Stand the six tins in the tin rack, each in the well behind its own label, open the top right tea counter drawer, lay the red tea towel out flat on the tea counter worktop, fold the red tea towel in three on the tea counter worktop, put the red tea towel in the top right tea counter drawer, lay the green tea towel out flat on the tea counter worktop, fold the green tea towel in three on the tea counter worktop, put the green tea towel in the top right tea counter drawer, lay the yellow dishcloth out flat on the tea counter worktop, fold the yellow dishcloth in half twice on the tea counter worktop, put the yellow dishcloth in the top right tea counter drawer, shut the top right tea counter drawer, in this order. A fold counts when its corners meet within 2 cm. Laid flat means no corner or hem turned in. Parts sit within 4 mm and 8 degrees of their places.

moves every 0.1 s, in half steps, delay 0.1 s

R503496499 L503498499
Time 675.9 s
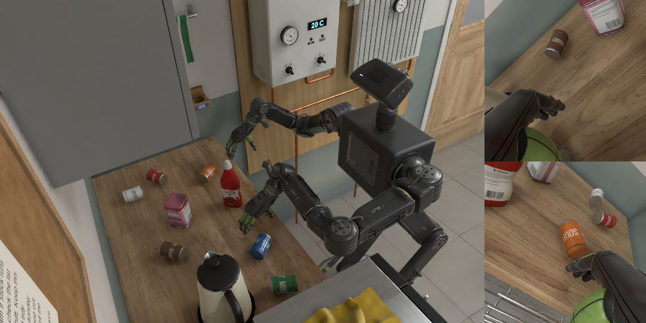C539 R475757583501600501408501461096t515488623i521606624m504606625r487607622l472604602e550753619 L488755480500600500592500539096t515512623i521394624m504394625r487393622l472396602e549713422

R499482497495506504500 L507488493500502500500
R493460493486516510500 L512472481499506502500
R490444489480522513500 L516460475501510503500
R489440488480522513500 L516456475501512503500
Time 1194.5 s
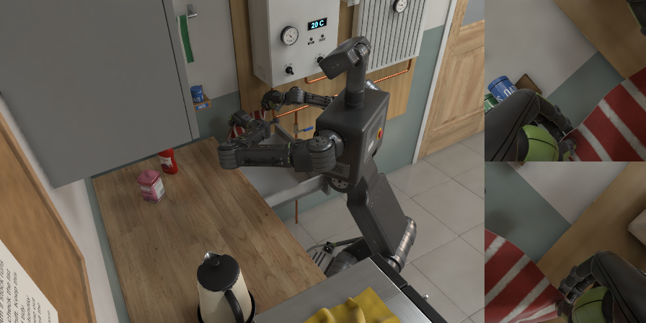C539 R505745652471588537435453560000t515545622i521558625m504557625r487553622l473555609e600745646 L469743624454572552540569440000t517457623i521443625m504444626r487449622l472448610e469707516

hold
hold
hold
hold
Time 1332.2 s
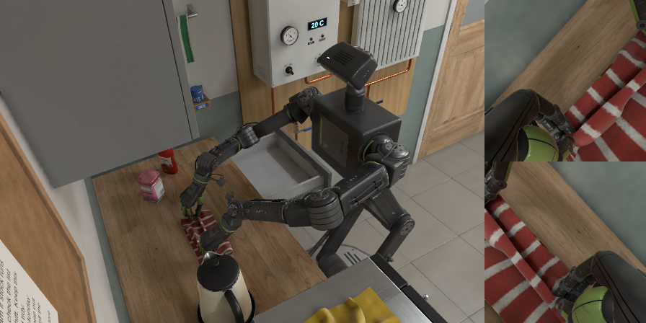C539 R429768503500600500425500434000t516545622i521558626m504556624r487555621l472557609e483736585 L448767458496600499598504520000t516455622i521441625m504444624r487444622l472443609e538692428

R507496504t499482503i499507500m500509501r500510500l500510500 L508496503t499518503i500494500m500490501r500491500l500493500
Rt499489501i500506500 L506496501t500511502m500494501l500492500
R505498503t500494500i500505500m500505500r500506500l500506500 L508496503t500507500i500495500m500495500r500495500l500492500
R507498504l500504500 L509498501
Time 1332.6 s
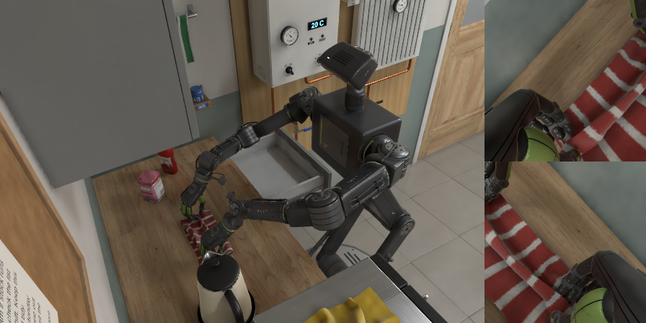C539 R430768504500600500425500433022t515528624i521565625m504565625r487566621l473567609e483736586 L450766458496600499598504520022t515472625i521435625m504434626r487435622l472433609e538691428

R507498504t500496500i500504500m500504500r500504500l500505500 L509498501t500504500i500496500m500496500r500496500l500495500
R507496504t500497500 L509498501
R508496503t500496500i500504500m500504500r500504500l500504500 Lt500504500i500496500m500496500r500495500l500495500
R508498503t500497500 L506498501l500497500
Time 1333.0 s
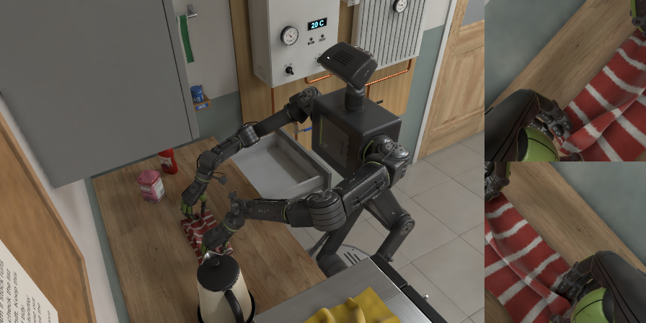C539 R431768505500600500425500433030t515524624i521569625m504570625r487570621l473572609e483737587 L451766458496600499598504520031t515476624i521431625m504430626r487430622l472428609e539691427

R505498503t500495500i500504500m500504500r500504500l500504500 L508498503t500504500i500495500m500496500r500496500l500496500
R505498503i500503500 L509496501
R507498504t500495500i500505500m500504500r500504500l500505500 L509496501t500505500i500496500m500496500r500496500l500496500
R507498504m500503500r500503500 L509498501
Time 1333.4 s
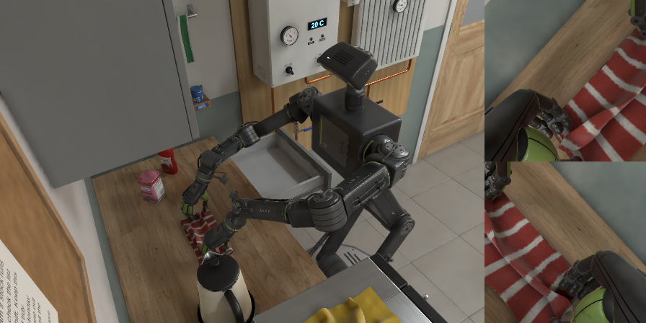C539 R431768506500600500425500434040t515519624i521574625m504574625r487574621l473577609e484737588 L452766459496600499598504520040t515480624i521426625m504426626r487426622l472423610e540691426

R505496503i500502500 Lt500502500
hold
hold
hold
R503488499t500501500i500499500m500499500r500499500l500499500 L503488499501500498500t500499500m500501500r500501500l500501500
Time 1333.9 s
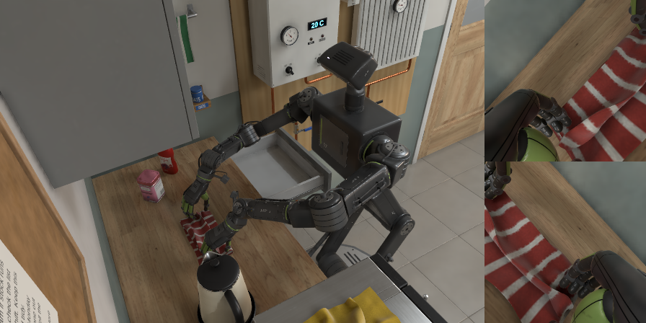C539 R432768506500600500425500434044t515517624i521576625m504576625r487576621l473579609e484737589 L452766459496600499598504520043t515482624i521424625m504424626r487424622l472422610e540691426

R503480499500502500500l500498500 L503478499501498498500r500504500l500504500
R501478498499502502500t501506500i500497500m500498500 L500476500501498498500t501494500i500503500m500502500r500506500l500506500
R498482499499502502500t500503500m500497500r500498500l500497500 L498484499501498498500t500497500m500503500r500502500l500502500
R497488498t501509498i500495499m500497499 L492490497501498498500t501491498i499505499m500503499r500504500l500503500
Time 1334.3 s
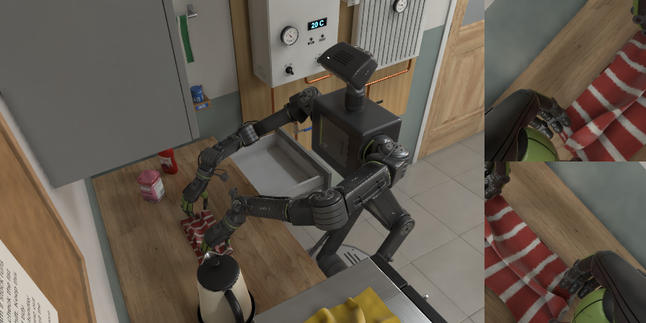C539 R431765506499600499424499434038t515521624i521574625m504574625r487575621l473577609e483736588 L452763459498600500598502521037t515478624i521427625m504426626r487428622l472427610e540689426

R493494496500504500500t500501500i500497500m500497500r500496500l500497500 L489494495500498500500t500499500i500502500m500503500r501500500l501500500
R490498494t500507499i500496500m500498500 L485498493500496500500t500493499i500503500m500502500
R486498492500504500500t499500501m500497500r500496500l500496500 L484498492t499501501m500502500r500501500l500501500
R487498490t500506499i500496499 L483498494500498500500t500494499i500503499m500502499r500501500
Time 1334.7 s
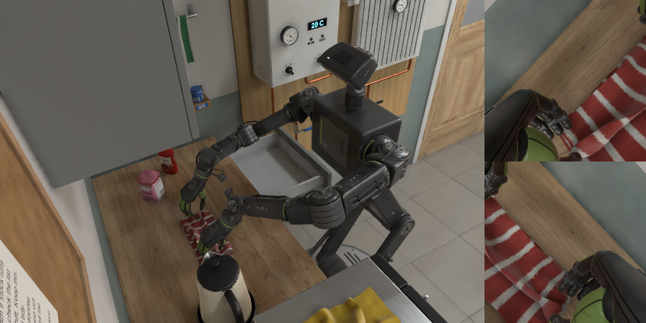C539 R429764505500600499423499436028t515527624i521569625m504571625r487571621l473573609e482735586 L448762457499600500597501523028t515473624i521430625m504429625r488429622l473427610e538690428

R491500492500504500500t500498500i501500500m500501500 L486500496499498502500t500503501i500499500m500501500r500502500
R497502498t500498500i500501500m500499500 L492502497t500497499i500501500m500501500r500505500l500505500
R502504501 L498502499500498500500t500503501i500500501r500501500l500501500
R503508499t500498501 L503506499r500499500
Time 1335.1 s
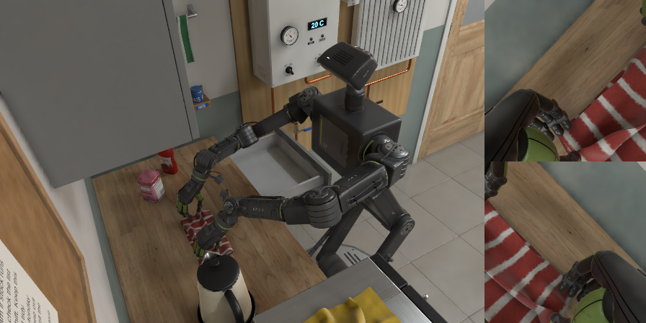C539 R427765504500600499422499438029t515526624i521569625m504569625r487569621l473571609e482735584 L446763457499600500597502525026t515473624i521431625m504431625r488433622l472431610e537691430

R503514499 L504514500
R503518499 L503520499l500499500
R502518501 L502520501
R503510499 L502512501
